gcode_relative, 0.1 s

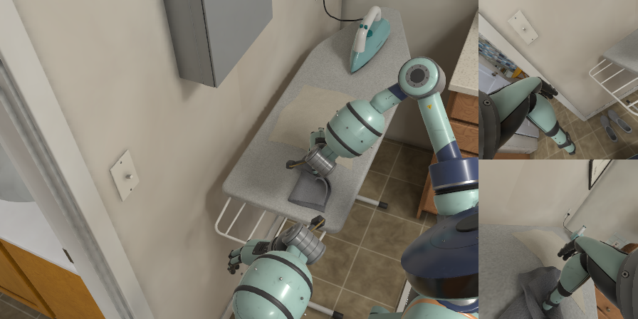R 490 -444 920, 11 -32 -94, 30 -89 34, 94, tips 15 -9 124, 21 100 126, 4 99 126, -13 100 122. L 426 52 1061, 0 0 -100, -100 0 0, 96, tips 15 12 123, 21 -106 124, 4 -106 125, -13 -107 122. Camera 117 577 2097, 36 -57 -74, -89 -45 -8

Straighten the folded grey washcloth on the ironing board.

T1 G91 G1 X0.2 Y0.2 Z0.7 A-0.8 B-0.3 C0.0 S96.0
